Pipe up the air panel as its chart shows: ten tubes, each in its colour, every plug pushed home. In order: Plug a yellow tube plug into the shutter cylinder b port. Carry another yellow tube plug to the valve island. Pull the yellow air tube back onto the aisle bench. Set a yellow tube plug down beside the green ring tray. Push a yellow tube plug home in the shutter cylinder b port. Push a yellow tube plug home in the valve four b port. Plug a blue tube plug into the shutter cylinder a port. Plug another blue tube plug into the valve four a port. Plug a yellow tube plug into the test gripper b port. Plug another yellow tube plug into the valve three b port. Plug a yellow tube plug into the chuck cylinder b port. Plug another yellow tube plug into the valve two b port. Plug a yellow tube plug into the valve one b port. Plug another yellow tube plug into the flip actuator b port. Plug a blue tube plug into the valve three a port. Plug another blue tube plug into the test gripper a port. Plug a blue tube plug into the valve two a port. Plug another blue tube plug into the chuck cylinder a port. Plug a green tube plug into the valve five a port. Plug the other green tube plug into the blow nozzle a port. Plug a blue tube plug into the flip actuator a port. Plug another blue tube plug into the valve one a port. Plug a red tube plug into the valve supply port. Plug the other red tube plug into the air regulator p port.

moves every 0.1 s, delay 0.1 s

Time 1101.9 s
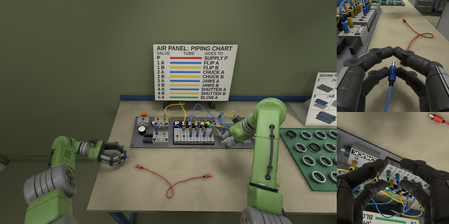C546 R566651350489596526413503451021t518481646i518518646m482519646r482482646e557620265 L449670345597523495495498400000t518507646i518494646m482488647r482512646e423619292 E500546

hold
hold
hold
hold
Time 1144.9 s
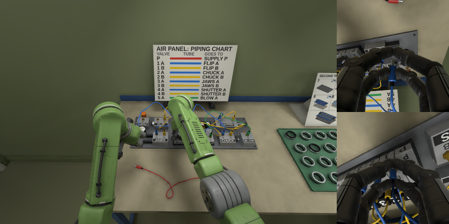C546 R519671371512598516411503546000t518495647i518505647m482508647r482492647e537615285 L466644344508593537403499524000t518507646i518494646m482489647r482511646e454628259 E500546

Rt500518490i500473483m500474485r500525485
Rt500519490i500472483m500473485r500527485
Rt500520489i500471482m500472484r500528484
Rt500521489i500470481m500471483r500529483
Rt500521488i500468480m500470482r500530482
Rt500522487i500467479m500469481r500531481
Rt500523486i500466477m500468479r500532479
Ri500465476m500467478r500533478
Rt500524485i500464475m500466477r500534477
Rt500525484i500463474m500465476r500535476
Ri500462473m500464475r500536475
Rt500526483i500462472m500463474
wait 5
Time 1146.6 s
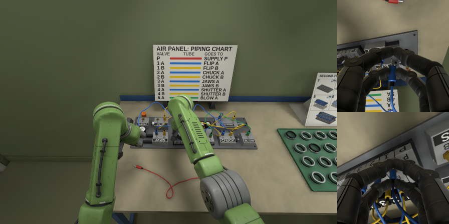C546 R519671371512598516411503546000t518496646i518505647m482508647r482492647e537615285 L466644344508593537403499524000t518507646i518494646m482489647r482511646e454628259 E500546

hold
Lt500496499i500505498m500505498r500494499
Li500506498r500497500
Lm500503499r500497499
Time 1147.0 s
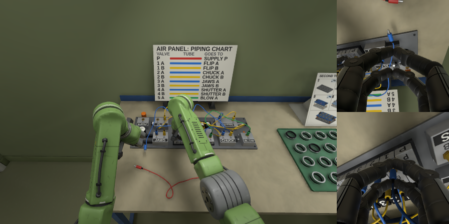C546 R519671371512598516411503546000t518496646i518505647m482508647r482492647e537615285 L466644344508593537403499524000t518507646i518494646m482493645r482507645e454628259 E500546

Lt500496498r500497499
Lt500495498i500507497m500504499
Lr500497499
hold
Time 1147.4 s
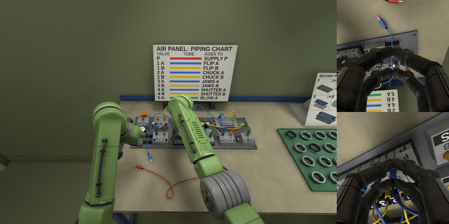C546 R519671371512598516411503546000t518496646i518505647m482508647r482492647e537615285 L466644344508593537403499524000t518506646i518494646m482493645r482506645e454628259 E500546

hold
hold
hold
hold
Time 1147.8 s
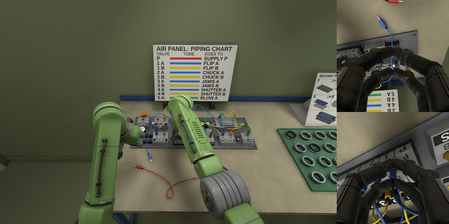C546 R519671371512598516411503546000t518496646i518505647m482508647r482492647e537615285 L466644344508593537403499524000t518506646i518494646m482493645r482507645e454628259 E500546

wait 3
R499496498
R499497498t500525484m500464475
Rt500517489i500472481m500473483r500527483
Rt500500497i500494494m500493495r500507495
Rt500488500i500511499m500508499r500492499
R499497499t500488501i500513500m500510500r500490500
Rm500510501r500490501
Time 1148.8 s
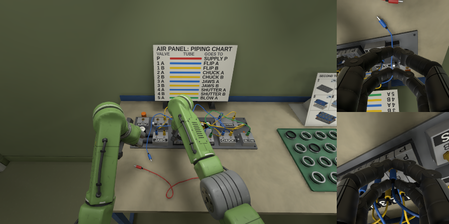C546 R519671371512598516411503546000t518492645i518506645m482510646r482490646e537615285 L466644345508593537403499524000t518506646i518494646m482493645r482507645e454628259 E500546

Rm500505501r500495501
Rt500499500
Rr500501500
hold
